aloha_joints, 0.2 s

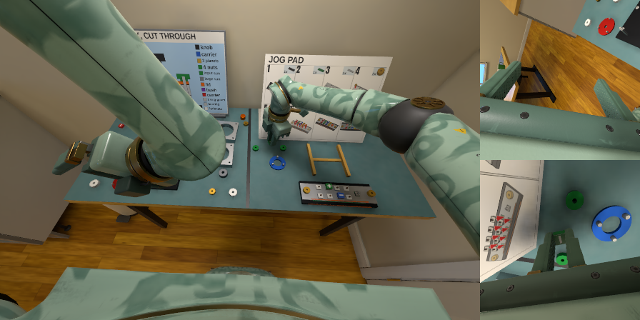R joints 88 13 -100 58 -118 86 88, 595 -97 810, 1 1 -100, -91 -41 -2, 17. L joints 152 -1 -134 138 156 -105 139, 291 242 1047, 3 85 -53, 20 -52 -83, 110. Torso joints 289. Base. Camera 158 4 1312, 56 3 -83, 5 -100 0
[2.652, -0.010, -2.342, 2.405, 2.728, -1.832, 2.433, 1.00, 1.538, 0.219, -1.749, 1.015, -2.058, 1.500, 1.534, 0.15, 0.289, 0.000, 0.000, 0.000]

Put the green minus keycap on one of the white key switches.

[2.652, -0.011, -2.342, 2.405, 2.728, -1.832, 2.433, 1.00, 1.595, 0.363, -1.749, 1.262, -2.081, 1.549, 1.678, 0.00, 0.289, 0.000, 0.000, 0.000]
